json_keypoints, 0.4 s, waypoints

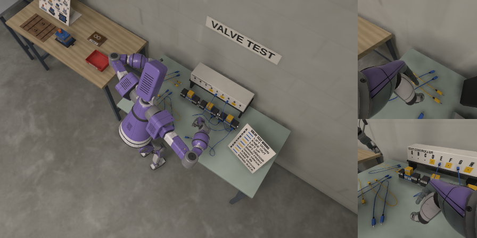R 301 -247 190, -31 38 -87, 88 45 -11, 14, tips 15 27 124, 15 67 125, 6 44 74, -10 40 66. L 419 298 183, 30 -54 -78, -38 -82 42, 13, tips 15 -27 124, 15 -67 125, 6 -43 74, -10 -40 66. Base. Camera -363 -818 2198, 27 31 -91, 78 -62 2
{"right": {"points": [338.4, -293.1, 294.3, 286.3, -254.7, 191.9, 316.4, -239.2, 188.0], "thumb": [15.1, 26.5, 124.3], "index": [15.2, 67.3, 125.1], "middle": [6.3, 43.9, 73.9], "ring": [-9.8, 40.0, 65.7]}, "left": {"points": [383.8, 363.4, 276.7, 413.0, 284.4, 189.7, 425.9, 311.8, 175.5], "thumb": [15.2, -26.7, 124.1], "index": [14.8, -67.0, 125.3], "middle": [6.5, -43.2, 74.0], "ring": [-9.8, -40.1, 66.1]}, "base": [0.0, 0.0, 0.000]}

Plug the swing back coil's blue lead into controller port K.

{"right": {"points": [287.1, -319.6, 162.6, 240.2, -290.7, 54.7, 265.6, -268.8, 54.7], "thumb": [14.3, 27.0, 123.6], "index": [15.1, 66.9, 125.0], "middle": [6.3, 44.0, 74.1], "ring": [-9.8, 40.2, 65.3]}, "left": {"points": [384.2, 363.4, 276.7, 413.3, 284.4, 189.6, 426.2, 311.9, 175.4], "thumb": [15.3, -27.0, 124.2], "index": [15.1, -67.3, 125.2], "middle": [6.4, -43.8, 73.8], "ring": [-9.8, -40.1, 66.2]}, "base": [0.1, 0.0, 0.001]}
